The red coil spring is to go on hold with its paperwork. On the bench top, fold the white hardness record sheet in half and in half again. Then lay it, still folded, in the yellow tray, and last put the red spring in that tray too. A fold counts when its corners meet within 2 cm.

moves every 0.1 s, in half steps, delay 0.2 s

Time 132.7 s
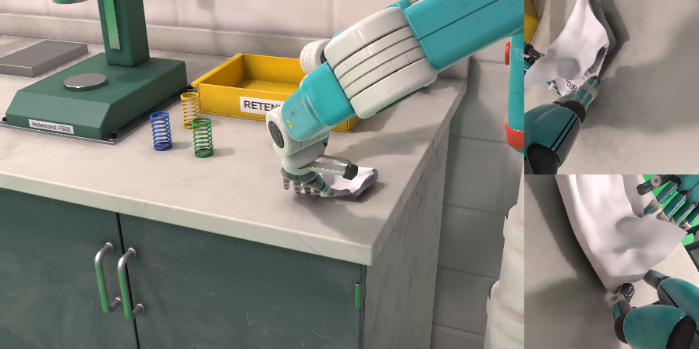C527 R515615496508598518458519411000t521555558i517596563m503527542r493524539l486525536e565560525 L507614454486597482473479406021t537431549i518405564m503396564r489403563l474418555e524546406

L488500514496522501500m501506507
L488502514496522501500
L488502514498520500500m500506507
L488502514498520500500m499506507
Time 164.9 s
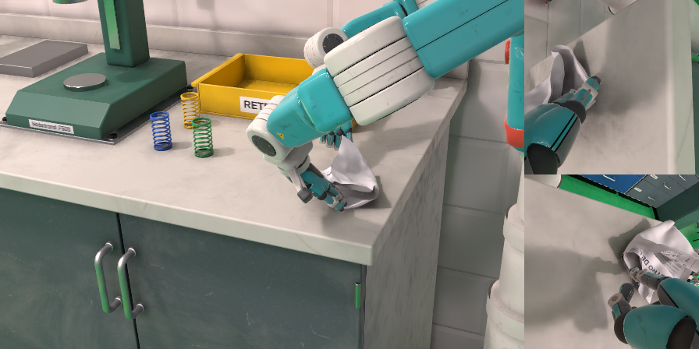C527 R522612500497598517513518402000t521555558i517591568m503527542r493524539l486525536e565559526 L507614454470595512418481446020t537431549i518405564m503398566r489403563l474418555e525548406

R461496494
R479496497 Lm504510509
hold
R504498499 Lm504510510
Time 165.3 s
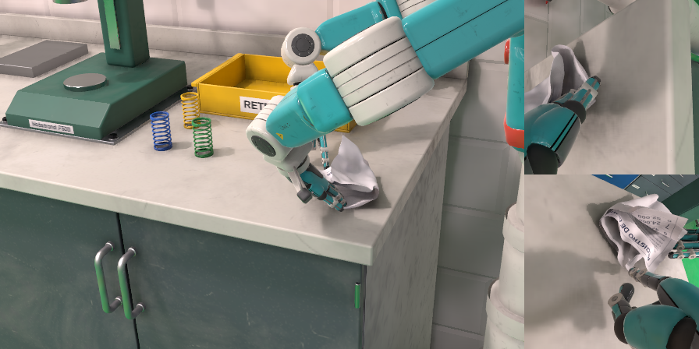C527 R512612499498598517514517402000t521555558i517591568m503527542r493524539l486525536e557556514 L507614454470595512418481446020t537431549i518405563m503398566r489403563l474418555e525548406

hold
hold
Li502506506
hold
R506498501 Lm504511510
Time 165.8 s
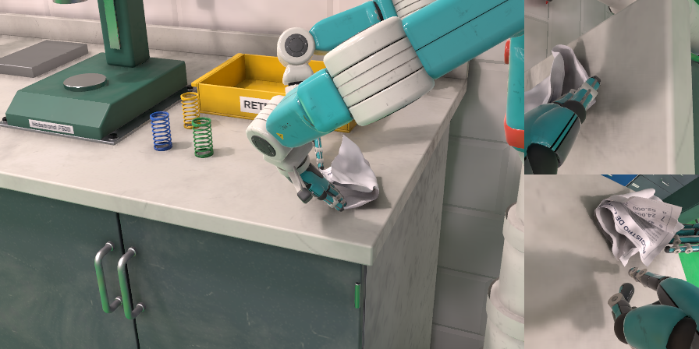C527 R512612499498598517513518402000t521555558i517591568m503527542r493524539l486525536e557556514 L507614454470595512418481446020t537431549i518405564m503398567r489403563l474418555e525548406

hold
R506498501
hold
Li502506506
hold
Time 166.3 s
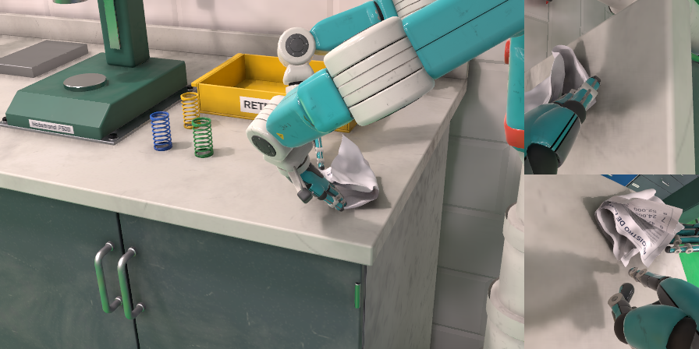C527 R513612499497598517513518402000t521555558i517591568m503527542r493524539l486525536e557556515 L507614454470595512418481446020t537431549i518405564m503398567r489403563l474418555e525548406

R512498500
R526498500
R535500492
R534500482
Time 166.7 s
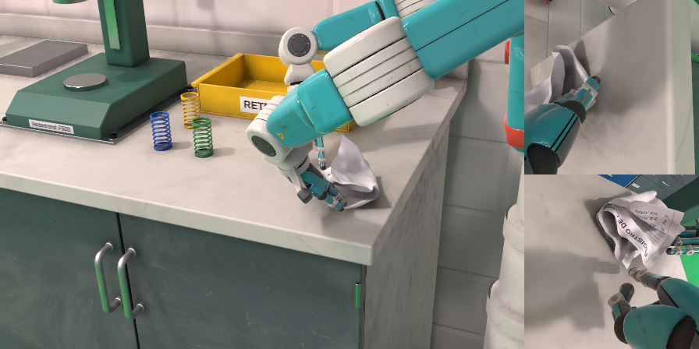C527 R515612499497598518513518403000t521555558i517591568m503527542r493524539l486525536e559557518 L507614454470595512418481446020t537431549i518405564m503398567r489403563l474418555e525548406

R531498479
R530496485 Lm504511510
R525500492
R512506496
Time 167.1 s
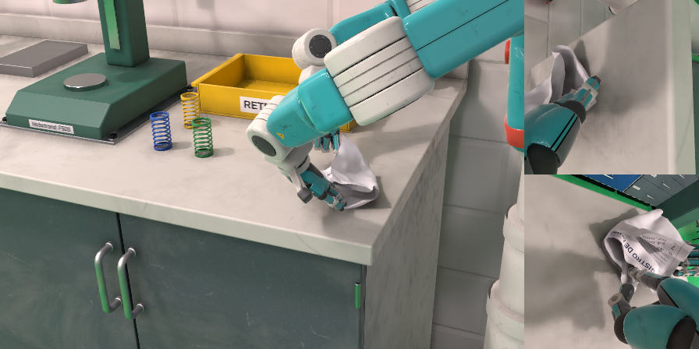C527 R521612496497598518513518403000t521555558i517591568m503527542r493524539l486525536e564559524 L507614454470595512418481446019t537431549i518406564m503399567r489403563l474418555e525548406

R500508498 Li501506506
R496508499
R496510501
R496510503
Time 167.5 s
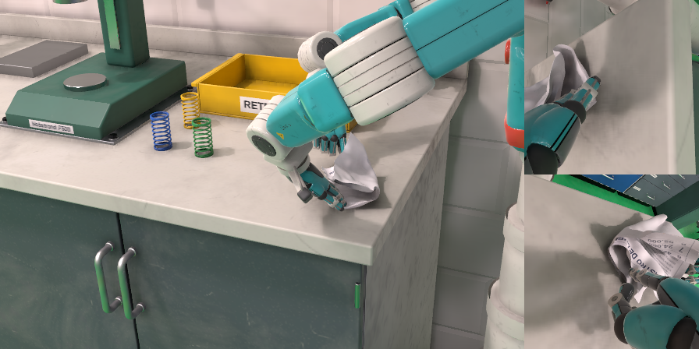C527 R521613496497598517513518402000t521555558i517591568m503527542r493524539l486525536e564560524 L507614454470595512418481446019t537431549i518406564m503399567r489403563l474418555e525548406

R496510503
R499510504
R501510504 Li501505505
hold
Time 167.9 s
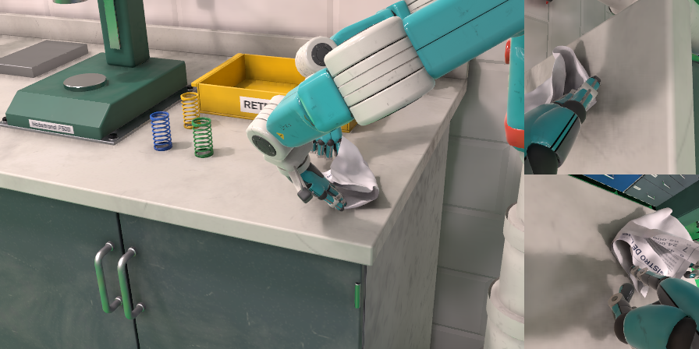C527 R520615496498599517513517402000t521555558i518594565m503527542r493524539l486525536e563561522 L507614454470595512418481446019t537431549i518406564m503399567r489403563l474418555e525548406

hold
hold
L499502496
L500496498m504512510
L500492502
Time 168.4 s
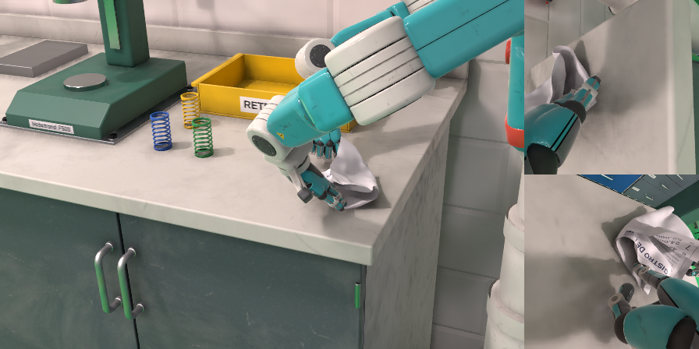C527 R520616497498599516514516402000t521555558i518595564m503527542r493524539l486525536e563561521 L507614454470595512418481446019t537431549i518406564m503399567r489403563l474418555e525548406

L501490508m503509507
L501494516i500499500
L498498527i499496496m501503502
L497500531i499496496m499500500
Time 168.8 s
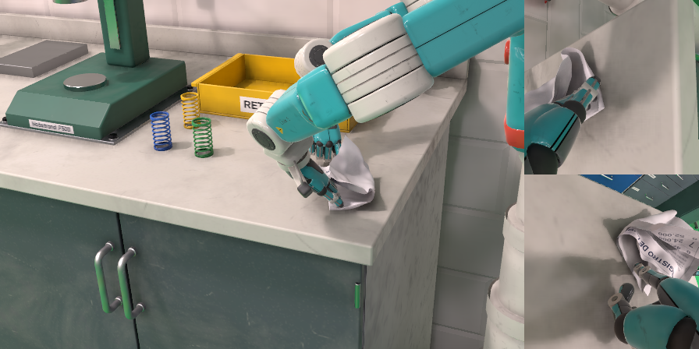C527 R520616496498599516514516402000t521555558i518596563m503527542r493524539l486525536e563561522 L507612456469594511418479446013t537431549i519410569m506407574r489403563l474418555e524547406

L501500532i499496495m498498499
L508500527i500497496m497497498
L514500522m497497498e493496517
L512504514m498496497r499500500
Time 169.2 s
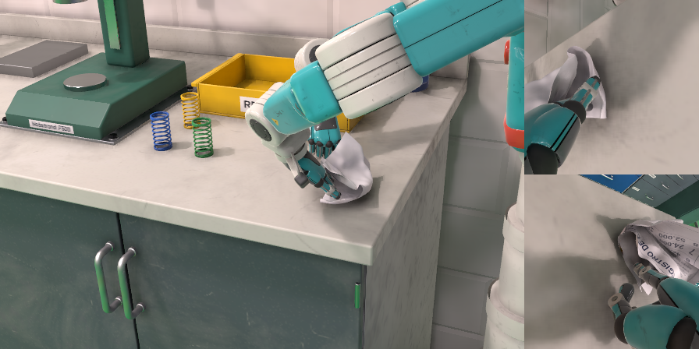C527 R520616496498599516514516402000t521555558i517596563m503527542r493524539l486525536e563561522 L506612461468594511419479446016t537431549i518407566m506405573r489403563l474418555e523548411

L507510505
L504514501m499496496
L502514500
L502512500i501499498r499501501
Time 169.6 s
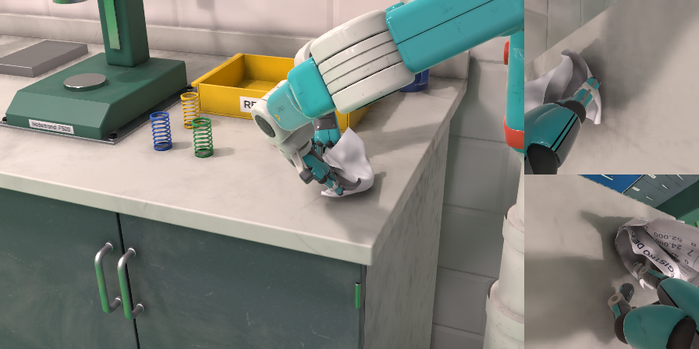C527 R520616496498599516514516402000t521555558i518596563m503527542r493524539l486525536e563561522 L507614463468594511419479446019t537431549i517405564m501399568r488403563l474418555e522548412

Li502499498m502500500
Lr500502502
Li503500499m503501501r500504503
Li504500499m504502502
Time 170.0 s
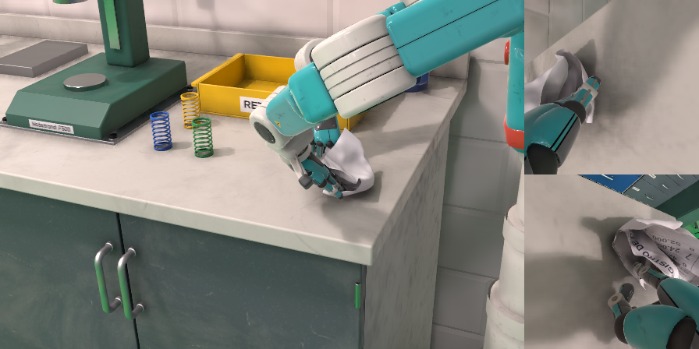C527 R520616496498599516514516402000t521555558i518596563m503527542r493524539l486525536e563561522 L507615463469594512418480446021t537431549i516404562m500397566r488403562l474418555e522549413

L501502496i504501500m504502503r500502502
L500492490i504502500m505502502r500499500
L499490480i504501500m505502503
L499492472m504502503
L499494468i499501502r501499499
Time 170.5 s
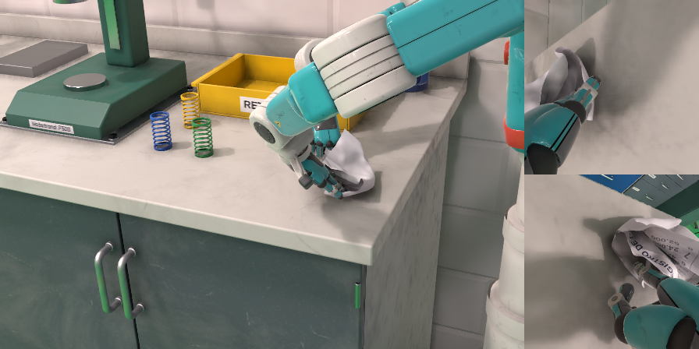C527 R520616497498599516514516402000t521555558i518596563m503527542r493524539l486525536e563561522 L507614462469594511419479446020t537431549i519404562m503398567r488405565l474418555e523548411

L501496467i498500502m499501501
L502498473i498501502m498499498
L501500480m498499498
L502502488m498498498
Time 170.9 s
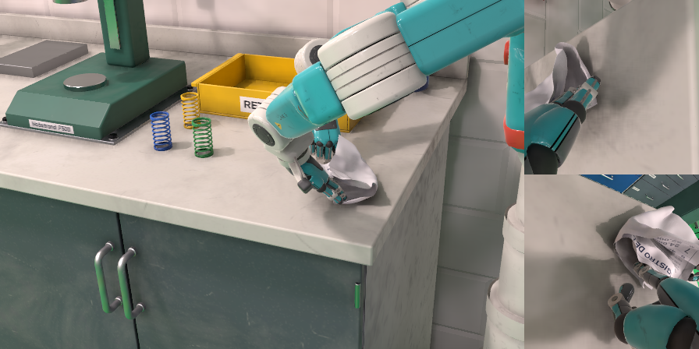C527 R520616497498599516514516402000t521555558i518596563m503527542r493524539l486525536e563561522 L507613456468594511419478446019t537431549i519404563m505400569r489404564l474418555e524547406

L503504495
L502508500i500501501m500498497
L502510500m501498497
L502508500i501502503
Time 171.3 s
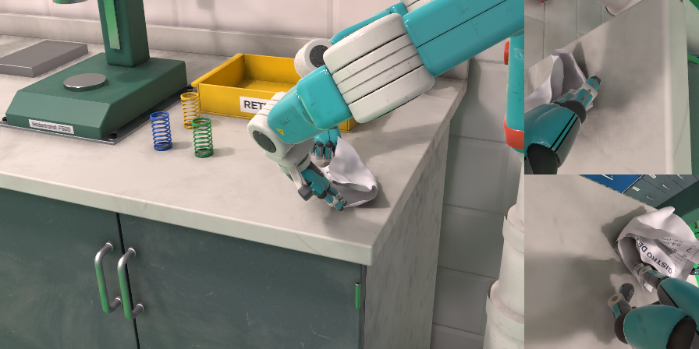C527 R520616496498599516514516402000t521555558i518596563m503527542r493524539l486525536e563561522 L507614453468594511419479446020t537431549i517404562m502398567r489404564l474418555e525547405

Li501503504
Li502504504m503500499
Lm504501500
Li502504505m504501500
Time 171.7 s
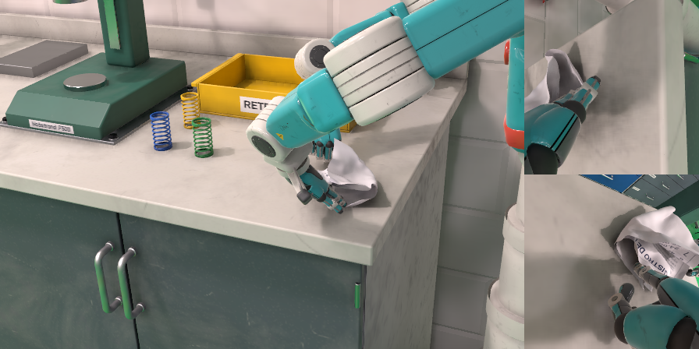C527 R520616496498599516514516402000t521555558i518596563m503527542r493524539l486525536e563561522 L506614453469594512419480446021t537431549i516403562m501397565r489404564l474418555e525548405

L502502500i502504505m504501500
L503494495i502505506m505501499
L502486489m505500498
L499486482m504499496
L494492475i500500499m499499498
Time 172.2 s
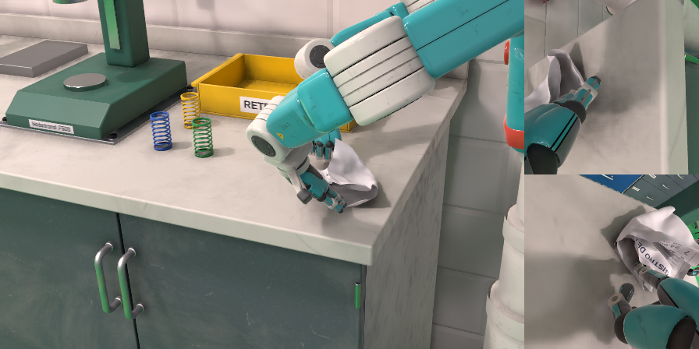C527 R520616497498599516514516402000t521555558i518596563m503527542r493524539l486525536e563561522 L507614453469594511419479446019t537431549i518406565m504398567r489404564l474418555e525547404

L491496471i499498497m498500500
L489496471i499497497m497501502
L478488475
L467480485m499502502
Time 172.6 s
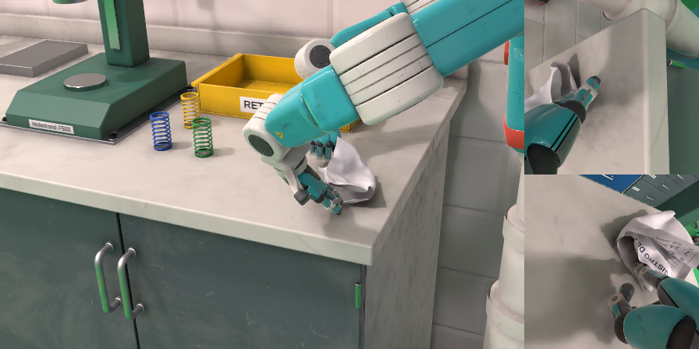C527 R520616496498599516514516402000t521555558i518596563m503527542r493524539l486525536e563561522 L505612447468594511419478446020t537431549i518407565m504397565r489404564l474418555e527546401

L465480510495504497500m500501501
L469484535489508494500
L479488556484510490500e468500580
L488494565482512489500
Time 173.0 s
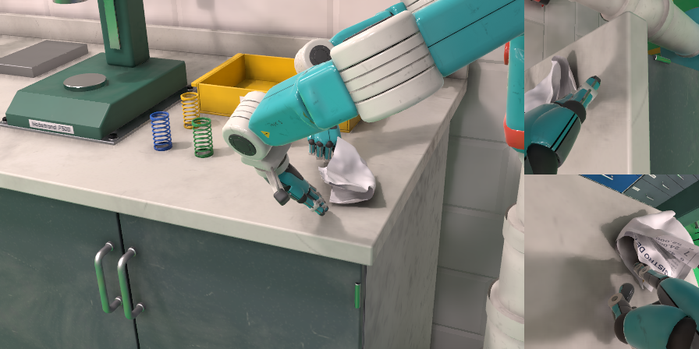C527 R520616496498599516514516402000t521555558i518596563m503527542r493524539l486525536e563561522 L497609447471595508417479449019t537431549i518405564m503399567r489404564l474418555e524546406

L493496568482514489500
L494498566482512489500
L497496557486510490500
L497498545489508494500
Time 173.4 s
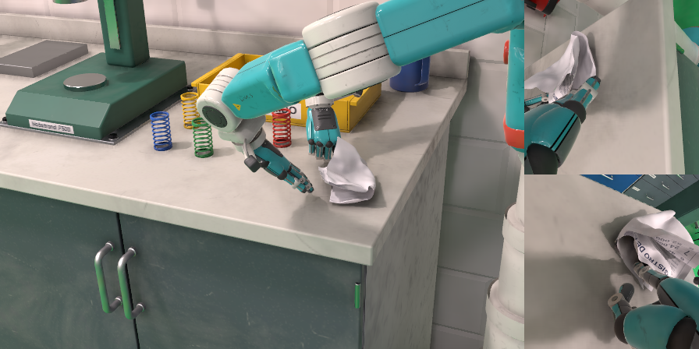C527 R520616497498599516514516402000t521555558i518596563m503527542r493524539l486525536e563561522 L494608459478598500411480458019t537431549i518405564m503399567r489404564l474418555e519547426

L500498535491508495500
L505496519
hold
hold
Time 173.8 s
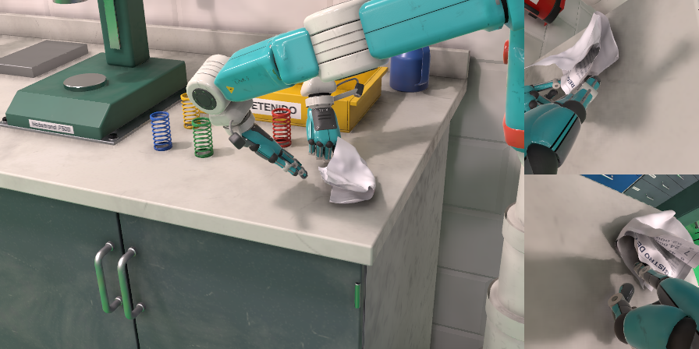C527 R520616497498599516514516402000t521555558i518596562m503527542r493524539l486525536e563561522 L493608469483598493408482466019t537431549i518405564m503399567r489404564l474418555e524551446

hold
hold
L508496497t510506500m500506506r501505505l501503504
Lt510512505m500515512r502515512l503509509
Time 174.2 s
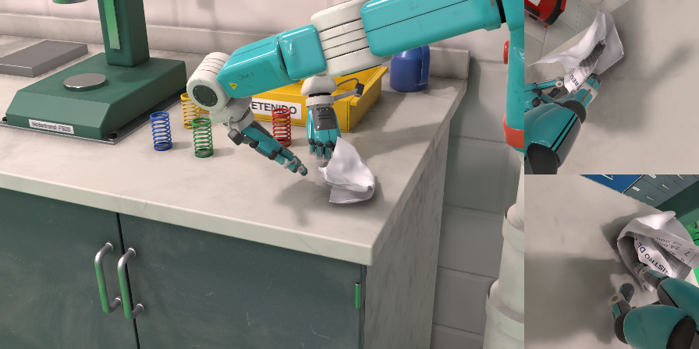C527 R520616497498599516514516402000t521555558i517596563m503527542r493524539l486525536e563561522 L493608469483598493408482466019t537431549i518405564m503399567r489404564l474418556e523551446

Lt510514506m500518513r502517513l504509509
Lt512517506m499520511r501519510l502510508
Lt503509501m499521508r500520507l500516508
Lt487498496m499521505r499521505l495518507
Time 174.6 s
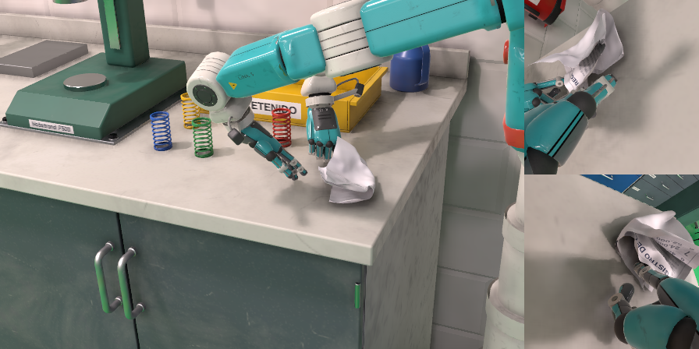C527 R520616497498599516514516402000t521555558i517596563m503527542r493524539l486525536e563561522 L493608469483598493408482465025t551448555i518405564m502421583r491425579l477429566e523551445

Lt482494495m500522502r499521502l496519505
Lt486496497m501521499r500520499l500518502
Lt492499500m501521497r502520497l504517500
Lt495501502m501520494r503519494l506516498
